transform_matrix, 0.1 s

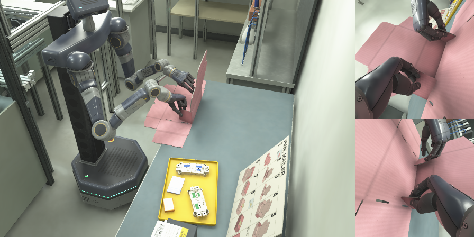R 561 -121 894, 46 -13 -88, 29 96 1, 0, tips 13 40 124, 23 51 125, 7 51 123, -10 43 56, -22 42 51. L 569 59 915, 77 -3 -64, -47 65 -60, 7, tips 15 -36 125, 24 -60 126, 6 -56 125, -10 -40 66, -21 -39 59. Base. Camera 930 -1376 1954, -23 73 -64, 95 30 0
right matrix: -0.840 0.288 0.459 0.561 0.260 0.958 -0.125 -0.121 -0.476 0.014 -0.879 0.894; gripper: 0.000; thumb: 0.013 0.040 0.124; index: 0.023 0.051 0.125; middle: 0.007 0.051 0.123; ring: -0.010 0.043 0.056; little: -0.022 0.042 0.051
left matrix: -0.433 -0.470 0.769 0.569 -0.758 0.652 -0.029 0.059 -0.488 -0.595 -0.639 0.915; gripper: 0.007; thumb: 0.015 -0.036 0.125; index: 0.024 -0.060 0.126; middle: 0.006 -0.056 0.125; ring: -0.010 -0.040 0.066; little: -0.021 -0.039 0.059
base: 0.000 0.000 0.000

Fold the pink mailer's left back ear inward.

right matrix: -0.846 0.286 0.450 0.562 0.257 0.958 -0.125 -0.122 -0.467 0.010 -0.884 0.894; thumb: 0.022 0.081 0.099; index: 0.019 0.031 0.114; middle: 0.004 0.034 0.113; ring: -0.011 0.043 0.056; little: -0.021 0.042 0.051
left matrix: -0.414 -0.482 0.772 0.575 -0.756 0.655 0.003 0.051 -0.507 -0.582 -0.635 0.914; thumb: 0.015 -0.036 0.124; index: 0.023 -0.058 0.126; middle: 0.006 -0.057 0.126
